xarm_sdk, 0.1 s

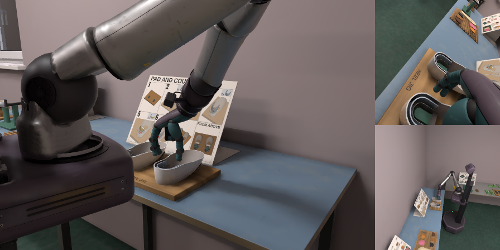R 367 143 877, 0 0 -100, -24 97 0, 63, tips 15 8 124, 24 86 126, 6 86 125, -10 40 66, -22 39 59. Base. Camera -88 -525 1160, 60 76 -24, 79 -62 0
arm.set_servo_cartesian([367.1, 142.9, 877.0, -180.0, -0.1, -166.2])
arm.set_gripper_position(557)
arm.move_thumb(14.6, 7.9, 124.5)
arm.move_index(23.7, 85.8, 125.8)
arm.move_middle(6.4, 85.8, 125.4)
arm.move_ring(-9.6, 39.9, 65.6)
arm.move_little(-21.7, 39.1, 59.4)
base.move(0.0, 0.0, 0.0)

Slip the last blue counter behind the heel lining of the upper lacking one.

arm.set_servo_cartesian([366.8, 141.6, 934.6, -180.0, -0.1, -166.2])
arm.set_gripper_position(682)
arm.move_thumb(14.6, -0.8, 124.5)
arm.move_index(23.7, 94.5, 125.8)
arm.move_middle(6.4, 94.7, 125.4)
arm.move_little(-21.6, 39.1, 59.1)
